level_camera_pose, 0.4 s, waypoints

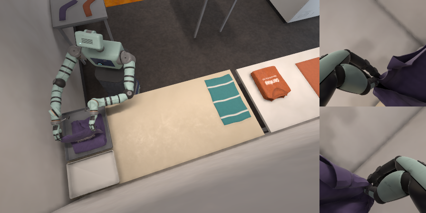R -730 1208 168, 8 79 -60, 10 -61 -79, 0, tips 14 37 102, 19 48 105, 4 45 103. L -489 1207 243, 3 79 -62, -5 62 79, 0, tips 12 -43 101, 19 -48 105, 2 -46 104. Base. Camera 1430, 2 94 34, 100 -3 0
R317802292508579440510439421000t500500500i500500500m500500500 L378802311503579438495562579000t500500500i500500500m500500500 B500500500

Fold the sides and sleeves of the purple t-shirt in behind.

R316802297508579440510439421000t503527484i497477488m500493496 L376802316t506476485i498522488m502510494 B517507500
